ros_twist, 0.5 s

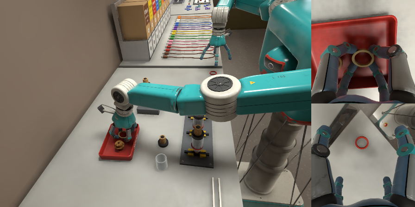R 307 -270 95, 0 0 -100, 4 100 0, 126, tips 0 -73 123, 72 0 123, 0 72 123, -72 0 123. L 688 229 21, 25 0 -97, 64 -75 16, 34, tips 0 23 123, 24 0 123, 0 -25 123, -24 0 123. Base. Camera 425 689 564, 19 -76 -63, -98 -16 -10

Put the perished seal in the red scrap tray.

right_twist: {linear: {x: 0.000, y: 0.000, z: 0.000}, angular: {x: 0.00, y: 0.00, z: 0.00}}
right_gripper: {position: 0.126}
right_thumb: {thumb_x: 0.000, thumb_y: 0.000, thumb_z: 0.000}
right_index: {index_x: 0.000, index_y: 0.000, index_z: 0.000}
right_middle: {middle_x: 0.000, middle_y: 0.000, middle_z: 0.000}
right_ring: {ring_x: 0.000, ring_y: 0.000, ring_z: 0.000}
left_twist: {linear: {x: 0.000, y: 0.000, z: 0.000}, angular: {x: 0.00, y: 0.00, z: 0.00}}
left_gripper: {position: 0.046}
left_thumb: {thumb_x: 0.000, thumb_y: 0.018, thumb_z: 0.002}
left_index: {index_x: 0.022, index_y: -0.002, index_z: 0.003}
left_middle: {middle_x: 0.000, middle_y: -0.018, middle_z: 0.003}
left_ring: {ring_x: -0.021, ring_y: -0.002, ring_z: 0.002}
cmd_vel: {linear: {x: 0.000, y: 0.000}, angular: {z: 0.000}}
